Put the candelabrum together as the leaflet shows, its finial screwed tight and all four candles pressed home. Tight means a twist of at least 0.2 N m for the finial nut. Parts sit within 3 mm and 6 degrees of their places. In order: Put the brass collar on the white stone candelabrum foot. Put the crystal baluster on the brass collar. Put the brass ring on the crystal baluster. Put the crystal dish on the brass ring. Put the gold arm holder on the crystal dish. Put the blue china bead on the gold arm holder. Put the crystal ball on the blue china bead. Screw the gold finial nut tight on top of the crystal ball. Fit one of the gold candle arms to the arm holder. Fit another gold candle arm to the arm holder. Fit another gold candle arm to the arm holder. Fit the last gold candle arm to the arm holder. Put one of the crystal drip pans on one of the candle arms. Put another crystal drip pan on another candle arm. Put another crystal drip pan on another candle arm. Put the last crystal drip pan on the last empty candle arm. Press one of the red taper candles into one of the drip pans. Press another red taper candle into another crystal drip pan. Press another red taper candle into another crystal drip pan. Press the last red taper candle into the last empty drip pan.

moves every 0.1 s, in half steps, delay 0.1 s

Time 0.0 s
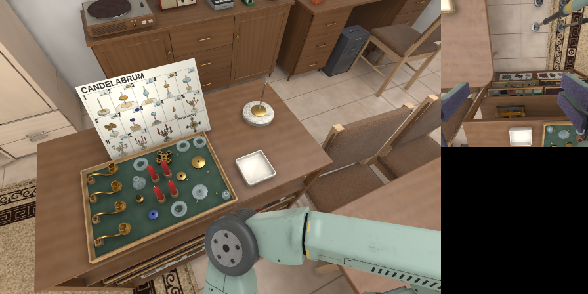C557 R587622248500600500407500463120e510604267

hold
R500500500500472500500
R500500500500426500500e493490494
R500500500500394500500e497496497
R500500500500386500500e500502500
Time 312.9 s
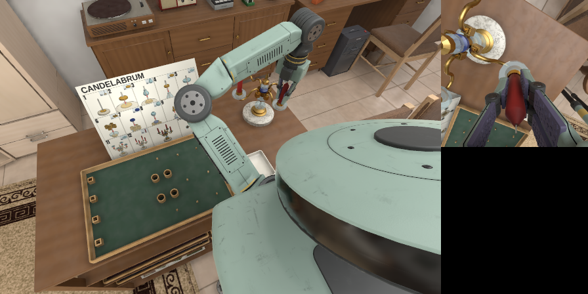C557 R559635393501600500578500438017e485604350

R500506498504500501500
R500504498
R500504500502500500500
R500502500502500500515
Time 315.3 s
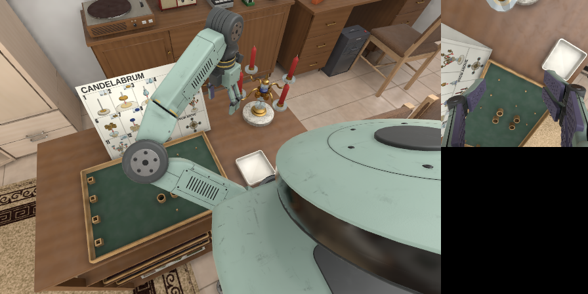C557 R499629378500600501578500438085e460608307

R441502497e493506476
R471502500
hold
hold
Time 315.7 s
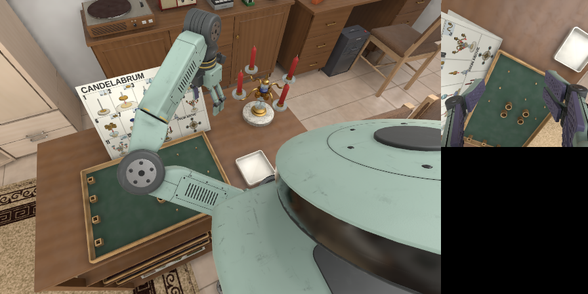C557 R491629378500600500578500438085e459609304

hold
hold
hold
hold
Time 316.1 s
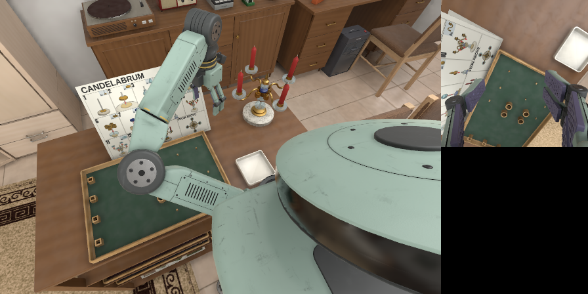C557 R491629378500600500578500438085e459608304

hold
hold
hold
hold
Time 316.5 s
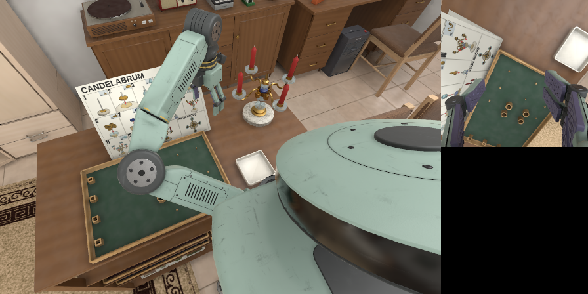C557 R491629378500600500578500438085e459608304

done
